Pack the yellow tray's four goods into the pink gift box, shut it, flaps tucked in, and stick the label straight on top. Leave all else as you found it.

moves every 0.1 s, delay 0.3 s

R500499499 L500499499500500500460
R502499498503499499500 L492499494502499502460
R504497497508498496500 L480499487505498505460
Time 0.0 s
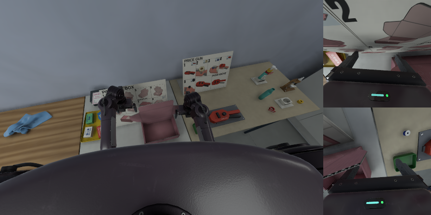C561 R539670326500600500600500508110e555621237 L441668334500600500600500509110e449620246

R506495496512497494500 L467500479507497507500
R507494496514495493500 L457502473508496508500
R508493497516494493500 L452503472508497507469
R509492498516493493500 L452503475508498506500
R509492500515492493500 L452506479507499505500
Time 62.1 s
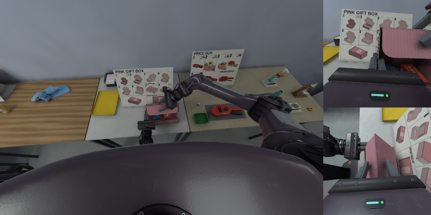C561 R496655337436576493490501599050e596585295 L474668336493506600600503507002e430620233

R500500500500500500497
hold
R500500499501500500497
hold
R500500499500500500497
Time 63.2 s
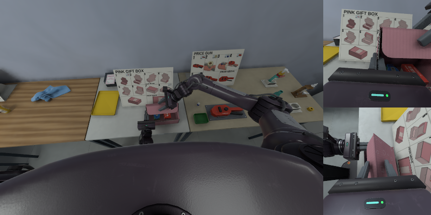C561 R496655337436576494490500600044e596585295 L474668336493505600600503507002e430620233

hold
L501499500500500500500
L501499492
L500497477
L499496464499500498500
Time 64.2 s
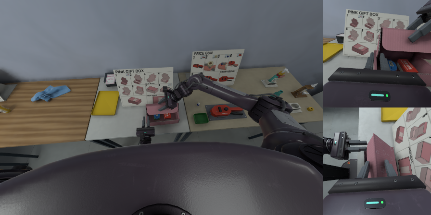C561 R496655337436576494490500600044e596585295 L474667322494507600600499506017e426618224

R501517489517499501500 L460480511498502482500
R501517489517500501500 L459478517498503482500
R500516490516500501500 L458478521498502482500
R500515490516500502500 L458479524498501482500
R500514491515500502500 L459481526498500482500e469473512
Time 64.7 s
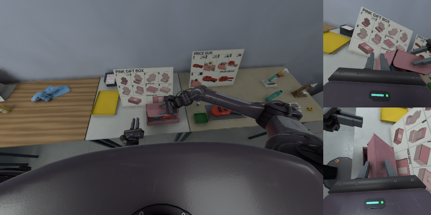C561 R496660334434575509489478597043e603587288 L456659320499512599595469505017e406609218

R501513492512500501500 L460481528498499482500
R502510492504500500514 L460483529497498482500
R502507493494500499500 L460486529497498482500
R501505493488500499500 L460488530497497482500
R501504494485501499500 L461490533496497482500
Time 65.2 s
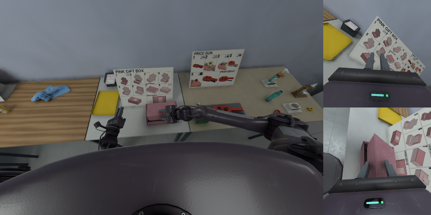C561 R497669328432567530490451587044e607591278 L431647335505515599576436506017e386591223

R502504494483500498500 L463489535496497482519
R502505493482500498500 L465489536495496483500
R502505492483500498500 L468488537495496483500
R503507492484500498500 L470487538494496483500e498498520
R502508494486500498500 L473488539493495484500e500501523
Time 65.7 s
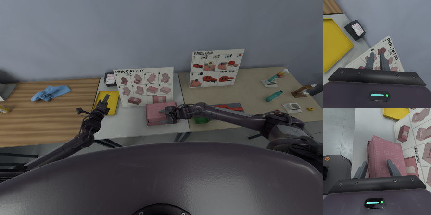C561 R498671325434574512489474596058e604591282 L410641354506520598549414515017e380585229

R502509495490500498500 L475489540493495484500
R501509496494500499500 L479492539493495484500
R501510497 L484494537494496484500
R501507497 L491497532496497486500
L496500525497497489500
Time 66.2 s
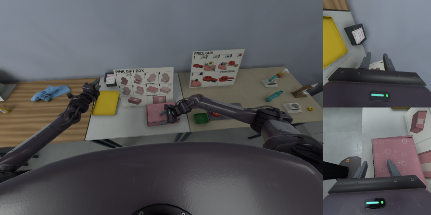C561 R499675322437577494489499599058e599592286 L393635376505530595518406528036e382587241

R501501498 L500502515498498493500
L502500505
R505498503499499500470
R512492511
R516487520 L501499499500500500500
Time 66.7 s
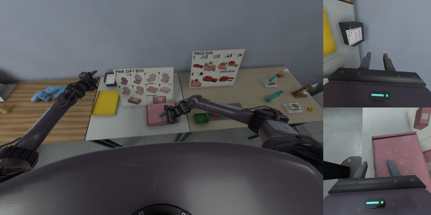C561 R498678322436577493489500599058e598593286 L389635390507534594496406535036e387591251

R517487522e502488510
R515485522
R513482521
R513476518
R514467514
